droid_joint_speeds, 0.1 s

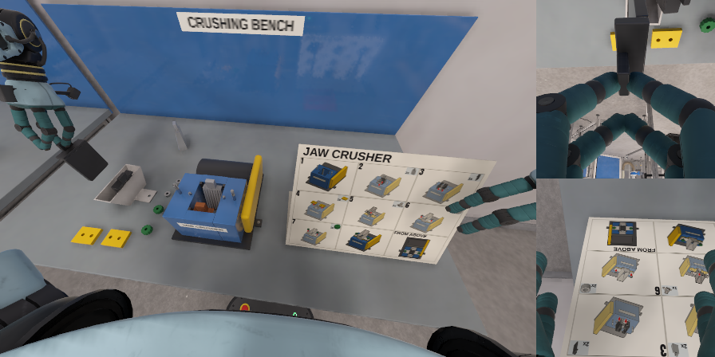R joints 89 100 -56 131 113 -114 -53, 284 -367 271, 0 0 -100, 0 100 0, 112, tips 19 -66 131, 19 66 131, -19 66 131, -19 -66 131. L joints -50 135 19 44 -56 112 -118, 414 560 251, -48 4 -87, -9 -100 0, 1, tips 19 7 131, 19 -10 131, -19 -5 130, -19 4 130. Torso joints 633. Camera 128 8 546, 60 5 -80, 9 -100 0

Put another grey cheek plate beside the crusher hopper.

[0.00, 0.00, 0.00, 0.00, 0.00, 0.00, 0.00, 0.00, 0.000, 0.000, 0.000, 0.000, 0.000, 0.000, 0.000, 0.000, 0.000, 0.000, 0.000, 0.000, -0.17, -0.05, 0.01, 0.07, 0.03, -0.21, 0.05, 1.00, 0.000, 0.000, 0.000, 0.000, 0.000, 0.000, 0.000, 0.000, 0.000, 0.000, 0.000, 0.000, 0.000]
